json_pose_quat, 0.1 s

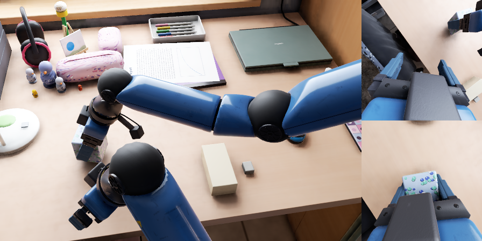R 740 -19 808, 37 19 -91, 46 -89 0, 69. L 552 122 912, 50 0 -87, 0 -100 0, 94. Camera 232 330 1512, 38 -57 -73, -82 -58 2
{"right": {"position": [0.740, -0.019, 0.808], "rotation": [0.049, -0.949, -0.232, -0.208], "gripper": 0.069}, "left": {"position": [0.552, 0.122, 0.912], "rotation": [0.000, 0.966, -0.002, 0.259], "gripper": 0.094}}

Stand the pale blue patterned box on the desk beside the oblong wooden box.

{"right": {"position": [0.741, -0.018, 0.832], "gripper": 0.059}, "left": {"rotation": [0.000, 0.966, -0.002, 0.260]}}
